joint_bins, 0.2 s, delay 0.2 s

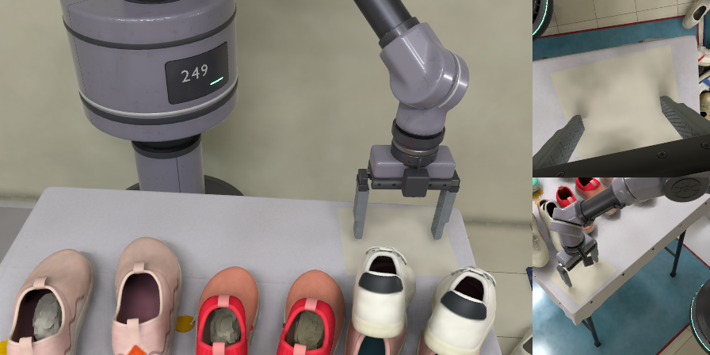R joints -2 75 53 -17 61 27, 643 22 675, 0 0 -100, 66 75 0, 110. Torso joints 45. Camera 1001 -561 1287, -59 52 -62, 65 76 1

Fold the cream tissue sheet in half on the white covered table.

128 130 127 128 127 128 255 128
